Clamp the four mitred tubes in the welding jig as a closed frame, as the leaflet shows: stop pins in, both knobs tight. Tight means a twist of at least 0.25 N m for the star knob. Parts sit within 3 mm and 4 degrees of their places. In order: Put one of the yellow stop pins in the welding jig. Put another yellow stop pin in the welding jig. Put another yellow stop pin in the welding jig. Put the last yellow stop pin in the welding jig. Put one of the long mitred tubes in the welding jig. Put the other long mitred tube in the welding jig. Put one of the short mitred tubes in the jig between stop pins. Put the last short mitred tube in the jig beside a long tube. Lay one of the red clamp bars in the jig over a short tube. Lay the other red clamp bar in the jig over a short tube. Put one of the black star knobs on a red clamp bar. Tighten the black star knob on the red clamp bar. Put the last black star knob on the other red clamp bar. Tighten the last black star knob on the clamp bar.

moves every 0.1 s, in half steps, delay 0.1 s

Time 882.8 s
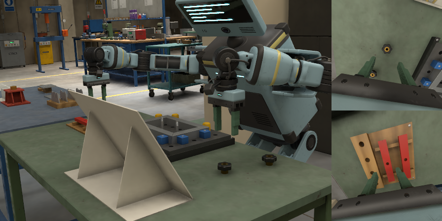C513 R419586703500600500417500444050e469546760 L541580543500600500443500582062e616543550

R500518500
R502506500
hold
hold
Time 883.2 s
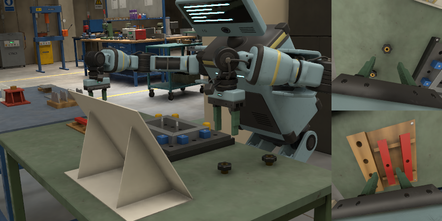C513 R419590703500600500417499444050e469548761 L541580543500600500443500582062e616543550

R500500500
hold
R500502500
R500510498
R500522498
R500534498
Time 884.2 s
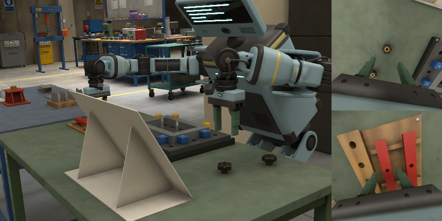C513 R419600702501600501417501444053e469551760 L541580543500600500443500583062e616543550

R498532498
R498522498
R500514498
R500508500
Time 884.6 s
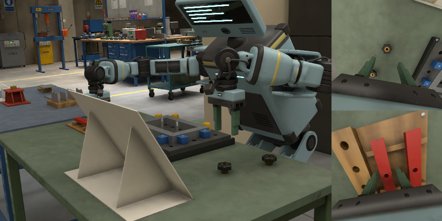C513 R419606702500600500417500444049e469554760 L541580543500600500443500582062e616543550

hold
R500500498
R500500498500500500460
R500500500500500500460
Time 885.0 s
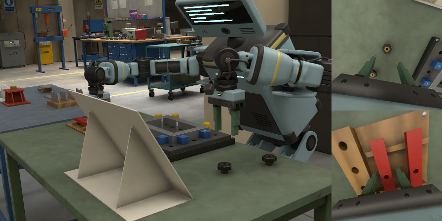C513 R419607702500600500417500444049e469554760 L541580543500600500443500582062e616543550

R500500500500500500460
hold
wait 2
R500500500500500500463
hold
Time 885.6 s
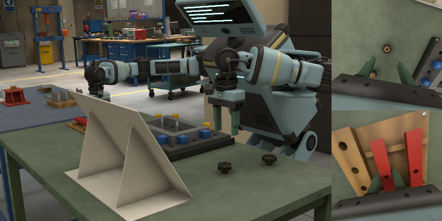C513 R419607702500600500417500444028e469554760 L541580543500600500443500583062e616543550

hold
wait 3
R500478500
R500454500
R500426498
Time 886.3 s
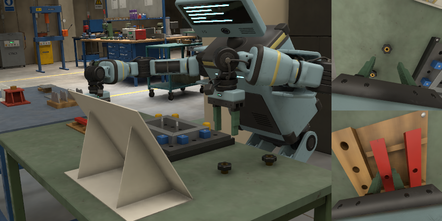C513 R419604702500600500417501444028e469554760 L541580543500600500443500582062e616543550

R502408498e499462492
R505404495
R510412490
R526438475500510500500
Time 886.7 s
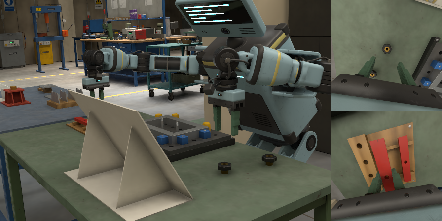C513 R419586701500600500417500444028e469547758 L541580543500600500443500582062e616543550

R541462460500524500500
R553484447502530500500e497490482
R558496440500530500500
R560500440500530500500
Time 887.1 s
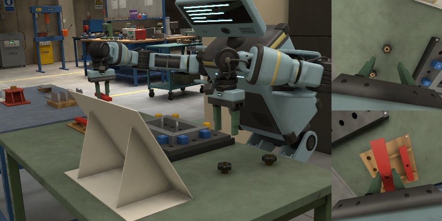C513 R428579692500600501409500459028e468544755 L541580543500600500443500582062e616543550

R564500439500532498500
R564496439500532498500e497494474
R564496439500532500500
R564496439500532500500
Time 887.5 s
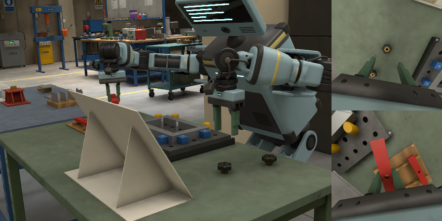C513 R442580679500600500402500482028e467544750 L541580543500600500443500582062e616543550

R563496437500532500500
R562494438500532500500e498490456
R560498440500532500500
R560498440500532500500
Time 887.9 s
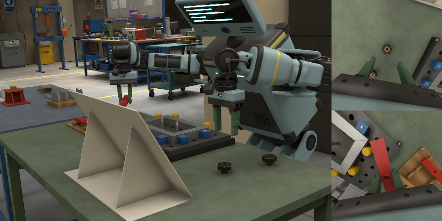C513 R456580665500600501400500506028e467542741 L541580543500600500443500583062e616543550

R560496438500530500500
R560498440500530500500e505490448
R562496441498532500500 Le500496500
R562494440500532500500
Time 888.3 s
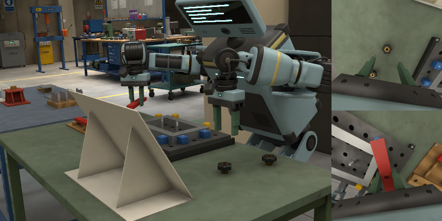C513 R467580654500600501404500527028e467541729 L541580543500600500443500583062e616543550

R559492436500532500500
R560500438500532498500
R560498438498532500500
R562498440500532500500
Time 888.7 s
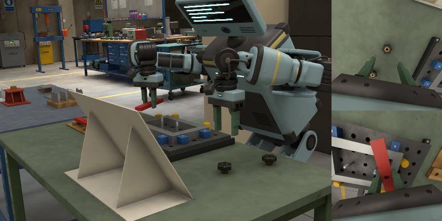C513 R480579640500600501413500549028e470539715 L541580543500600500443500582062e616543550

R562498438500532500500
R563498437500532500500
R562500438500532500500e535488436 Le500500498
R560502442498532500500
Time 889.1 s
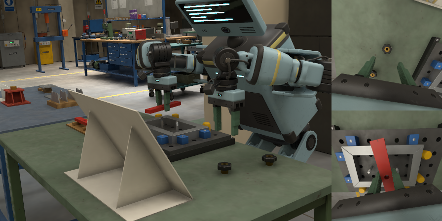C513 R496580625501600501430500571028e476538700 L541580543500600500443500582062e616543550

R553508447498528500500
R536524465500518500500
R517540483500508500500
R506538497
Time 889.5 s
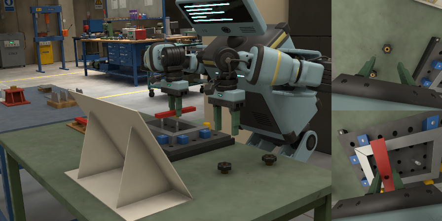C513 R505584616500600501444500583028e483538689 L541580543500600500443500582062e616543550

R498524502
R498510502
R500504500
R500498500
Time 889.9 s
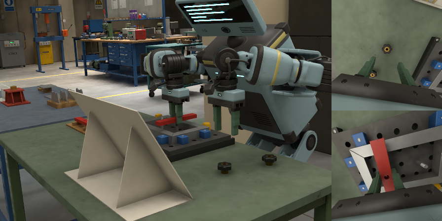C513 R506590616500600500444500583028e483542689 L541580543500600500443500583062e616543550

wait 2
R501498504
R503498506
hold
R500498500
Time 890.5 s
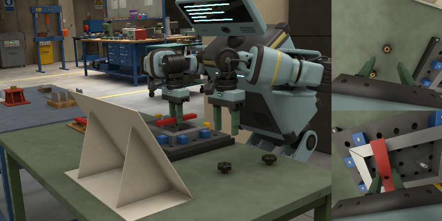C513 R506590616500600500444500583028e482542689 L541580543500600500443500582062e616543550

R500500500
R500502500
R500502500
R500504500
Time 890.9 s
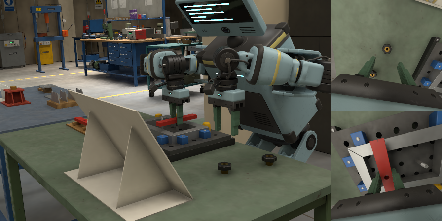C513 R506591616500600500444500583028e482543689 L541580543500600500443500582062e616543550

Re499496504
hold
hold
R500498500
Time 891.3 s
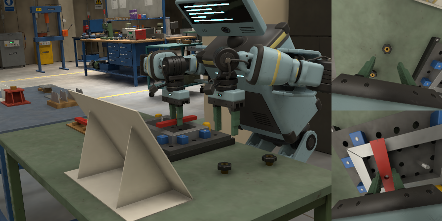C513 R506591616500600500444500583028e482543689 L541580543500600500443500582062e616543550

hold
R500504500
R500510500
R500512500
R500510500
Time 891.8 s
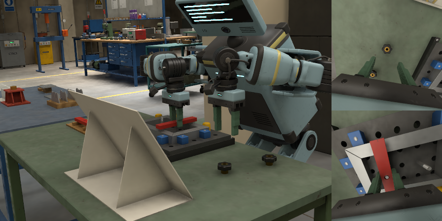C513 R506593616500600500444500583028e482544689 L541580543500600500443500582062e616543550

R502508500
R500506500
R500502500
R500502500
hold
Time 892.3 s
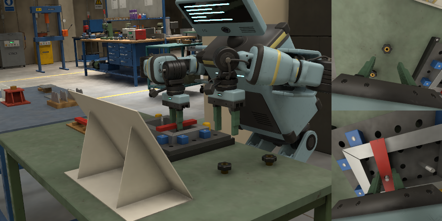C513 R506595616500600500444500583028e482545689 L541580543500600500443500583062e616543550

hold
hold
R500504500500500500518
R500502500
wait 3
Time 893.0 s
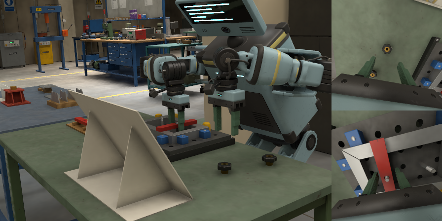C513 R506596616500600500444500583046e482545689 L541580543500600500443500582062e616543550

hold
R500478500e502480500
R500452500
R494428503
R484420511500496500500
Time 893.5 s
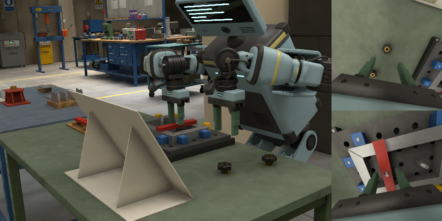C513 R506591616500600500444500583046e482542689 L541580543500600500443500582062e616543550

R462440527500484500500
R445470545500472500500
R429490556500466500500
R426498559500466500500e467502563
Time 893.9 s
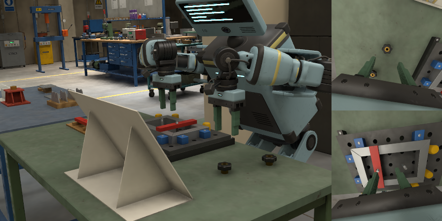C513 R498578622500600500435500576046e479536696 L541580543499600500443500582062e616543550

R424498559500466500500
R423498557502466500500
R420500560502466500500
R420502560500466500500
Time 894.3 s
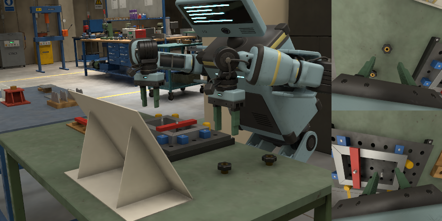C513 R480577636501600500415501553046e472538709 L541580543499600500443500582062e616543550

R422500560500466500500e483502560
R425498557500466502500
R423498557500464502500
R423500557500464500504
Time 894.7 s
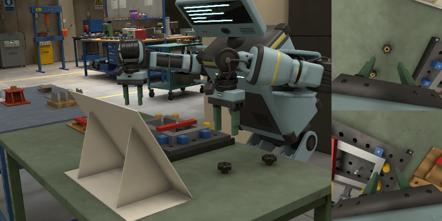C513 R464577647500600500406500533046e468539723 L541580543500600500443500582062e616543550

R422500561500466500500
R424498561500466500500e496498542
R422498560500464502497
R421500558500464502500
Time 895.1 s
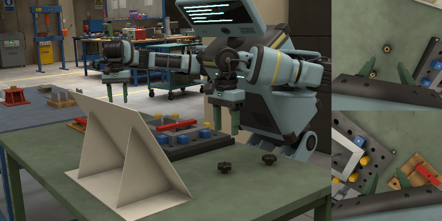C513 R448577660501600500400501507050e467541733 L541580543500600500443500582062e616543550

R423502557502466500500
R426502559500466500500
R428500558500466502500
R426500561500466502500e501492514
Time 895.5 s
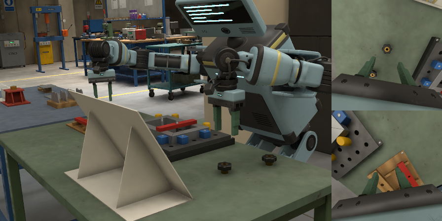C513 R429577674501600500402501478047e467541738 L541580543500600500443500582062e616543550

R424498559500464502504
R424498559500464502500
R431508556500466500497
R438520548500470500500
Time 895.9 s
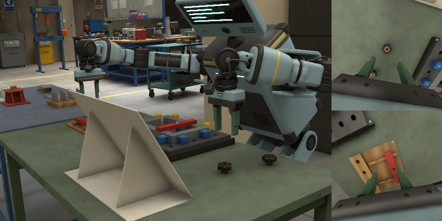C513 R414577686500600500410500456051e467540739 L541580543500600500443500582062e616543550

R461540530500482502500
R482554512
R494550503500498502500
R498534500
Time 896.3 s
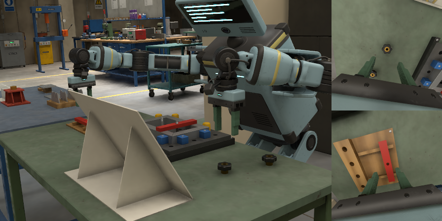C513 R405586693500600500417500444048e467543737 L541580543500600500443500582062e616543550

R498516500
R498506500
hold
hold
hold
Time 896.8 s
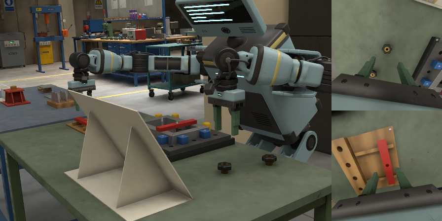C513 R405589693500600500417500444048e466546738 L541580543500600500443500582062e616543550

R500510498
R499522496
R500536498
R500542498e498512502
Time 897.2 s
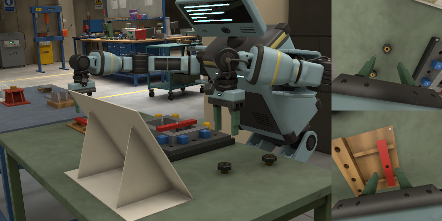C513 R404593693500600500417500444048e466547738 L541580543500600500443500582062e616543550

R500544500
R500544498
R498540500
R498532498502500500500
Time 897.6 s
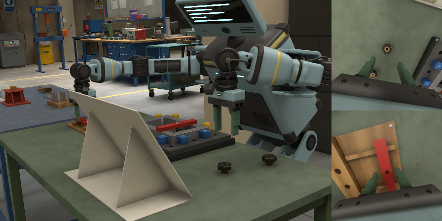C513 R404602692500600500417500444048e466551739 L541580543500600500443500583062e616543550

R498522498
R500514498500500500500
R500506500
hold
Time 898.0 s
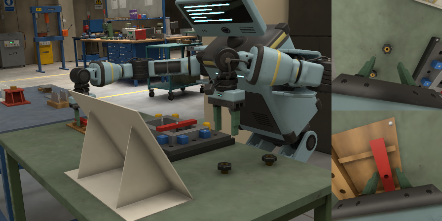C513 R404607692500600501417500444048e466553737 L541580543500600500443500582062e616543550

hold
R500500500500500500460
R500500500500500500460
R500500500500500500460
R500500500500500500466
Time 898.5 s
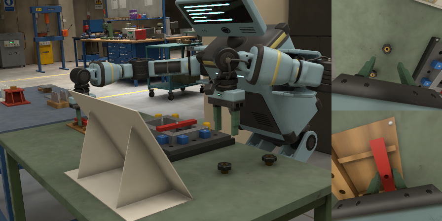C513 R404607692500600500417500444028e466553738 L541580543500600500443500582062e616543550

hold
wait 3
R500480500
R500456500
R500426498
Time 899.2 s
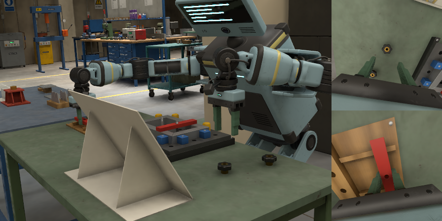C513 R404605692500600501417501444028e466553738 L541580543500600500443500582062e616543550

R502406500
R504402497
R507410495500502500500
R521434484500512500500e504464501
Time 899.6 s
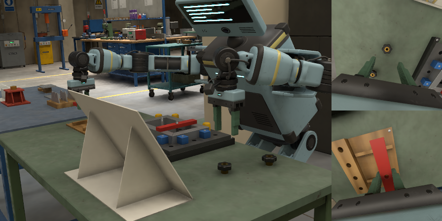C513 R404586692500600500417500444028e466545736 L541580543500600500443500582062e616543550

R540458474500522500500
R553480468500528500500
R558490461500530498500
R562498460500532498500
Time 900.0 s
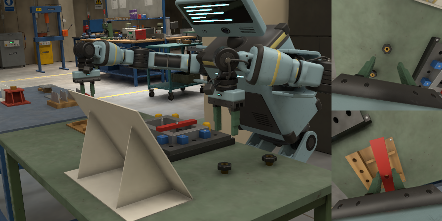C513 R413578686500600500409500459028e467540739 L541580543500600500443500582062e616543550

R564502460500532500500
R564502460500532500500
R564498461500532498500e500498502
R564498461500532498500
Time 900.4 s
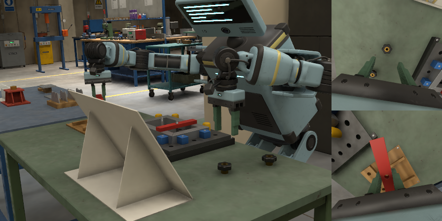C513 R427579677500600500402500482028e467542741 L541580543500600500443500582062e616543550

R562496462500532500500
R561494458500532500500
R561494458500532500500
R564496460500530498500e501494484
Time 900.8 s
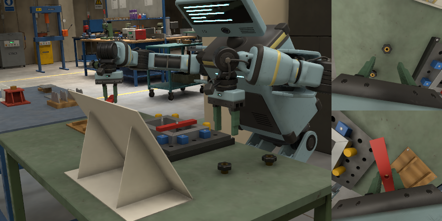C513 R440579669500600501400500506028e467542739 L541580543500600500443500582062e616543550

R562498460500530498500
R562496460500532500500
R563498458500532500500
R563496458500532500500
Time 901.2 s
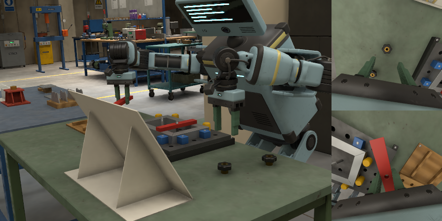C513 R452579661500600501404500527028e467541735 L541580543500600500443500582062e616543550

R562498460500532500500e503492471
R562500462500532500500 Le500498500
R562498464500532500500
R562494464498530500500
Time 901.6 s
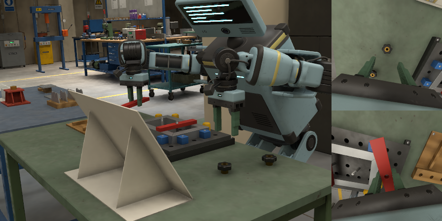C513 R468579651500600501415500552028e468540728 L541580543500600500443500582062e616543550

R563500466500532498500
R562496462500532498500
R560494460500532500500
R558496463500532500500
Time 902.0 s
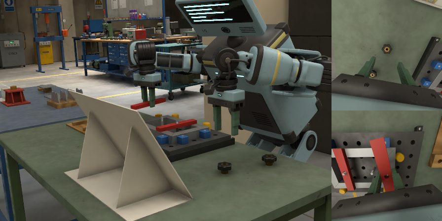C513 R481579644501600500429500571028e469539719 L541580543500600500443500582062e616542550

R553504466500530500500
R536524477500518500500
R522540488500508500500
R509538494
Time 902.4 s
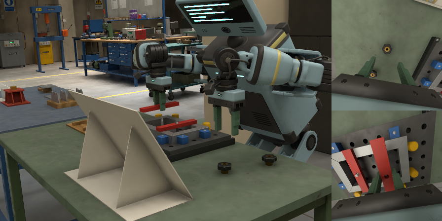C513 R490581638500600501443500582028e471539711 L541580543500600500443500582062e616542550

R502526498e498508502
R500512498
hold
hold
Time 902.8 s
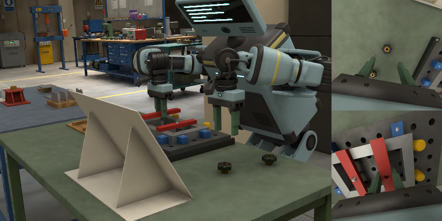C513 R491588637500600500444500583028e471542710 L541580543500600500443500583062e616543550

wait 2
R504500501
R507502503
R505502503
R500500502
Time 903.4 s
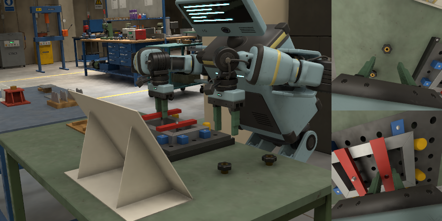C513 R492589637500600501444500583028e471542710 L541580543500600500443500582062e616543550

R500502500
R500504500
R500504500
R500504500
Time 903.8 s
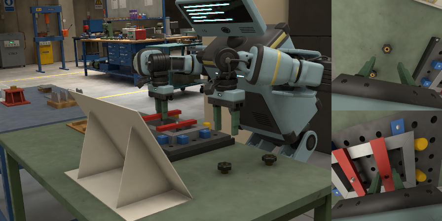C513 R492590637500600501444500583028e471543711 L541580543500600500443500582062e616543550

R500502500
hold
R502498502
hold
hold
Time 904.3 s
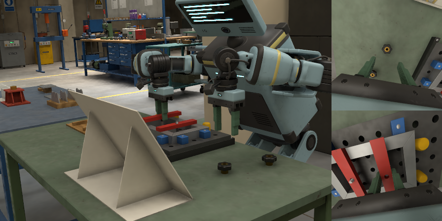C513 R492591637500600500444500583028e471544711 L541580543500600500443500582062e616543550

R500504500
R500510500
R500514500
R500512500
R500508500
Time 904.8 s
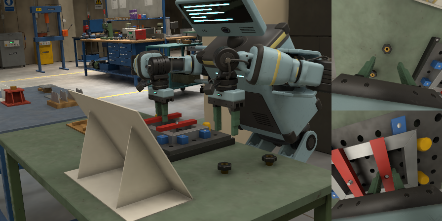C513 R492593637501600501444500583028e471545711 L541580543500600500443500582062e616543550

R500506500
R500508500
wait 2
R500502500
R500498500
R500496500
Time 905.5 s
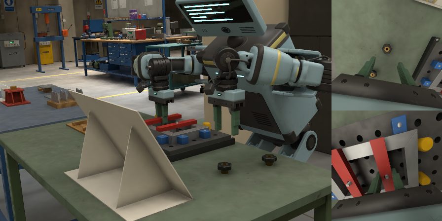C513 R492594637500600500444500583028e471545711 L541580543500600500443500582062e616543550

hold
R498498500
R498500500
R500504500
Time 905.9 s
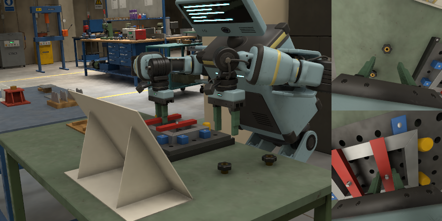C513 R492594637500600501444500583028e471546711 L541580543500600500443500582062e616543550

R502504500
R500502500
R500500500
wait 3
R500502500500500500518
